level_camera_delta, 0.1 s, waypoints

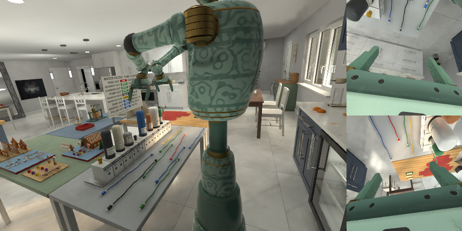R -77 154 1315, 19 87 46, -92 0 39, 110. L -225 154 965, -19 87 -46, 92 0 -39, 110. Base. Camera 654, -2 27 96, 100 8 0

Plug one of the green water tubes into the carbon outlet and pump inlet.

R500500500499501500500 L501500501 B505501498
